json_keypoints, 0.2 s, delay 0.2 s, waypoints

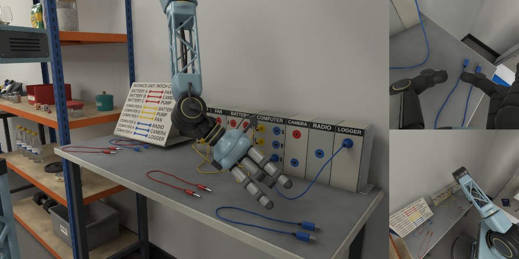R 283 -669 95, 10 -78 -62, -96 -23 13, 24, tips 0 -25 158, 30 125 157, 0 22 160, -30 124 157. Base. Camera -469 -713 412, 92 31 -24, 32 -95 -1
{"arm": {"points": [271.3, -575.3, 168.9, 304.5, -664.1, 92.0, 262.1, -674.0, 97.8], "thumb": [0.0, -24.7, 157.6], "index": [30.3, 124.7, 156.5], "middle": [0.0, 22.5, 159.9], "ring": [-30.3, 124.3, 156.6]}, "base": [0.0, 0.0, 0.000]}

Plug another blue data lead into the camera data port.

{"arm": {"points": [266.9, -620.4, 139.2, 270.9, -712.9, 59.8, 227.4, -710.7, 67.2], "thumb": [0.0, -23.9, 157.5], "index": [30.3, 123.9, 157.3], "middle": [0.0, 23.0, 159.9], "ring": [-30.3, 124.3, 156.5]}, "base": [-0.2, 0.0, 0.000]}
